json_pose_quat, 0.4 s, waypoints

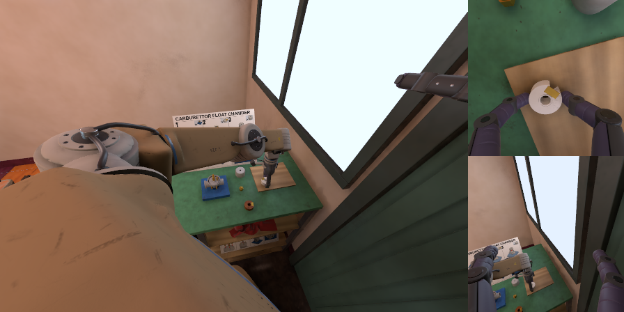R 386 10 594, 74 62 -27, 60 -79 -16, 126, tips 0 -74 146, 0 74 147. L 504 314 26, 0 0 -100, 68 74 0, 38, tips 0 27 146, 0 -28 146. Base. Head 49 45. Camera 73 62 670, 47 54 -70, 75 -66 0
{"right": {"position": [0.386, 0.010, 0.594], "rotation": [0.252, -0.769, -0.208, -0.550], "gripper": 0.126, "thumb": [0.000, -0.074, 0.146], "index": [0.000, 0.074, 0.147]}, "left": {"position": [0.504, 0.314, 0.026], "rotation": [0.000, -0.364, -0.932, 0.001], "gripper": 0.038, "thumb": [0.000, 0.027, 0.146], "index": [0.000, -0.028, 0.146]}, "base": [0.000, 0.000, 0.000], "head": [0.852, 0.779]}

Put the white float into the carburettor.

{"right": {"position": [0.386, 0.009, 0.594], "rotation": [0.252, -0.768, -0.208, -0.550]}, "left": {"position": [0.494, 0.319, 0.069], "rotation": [0.004, -0.403, -0.915, 0.000], "gripper": 0.022, "thumb": [0.000, 0.014, 0.142], "index": [0.000, -0.009, 0.140]}, "head": [0.850, 0.778]}
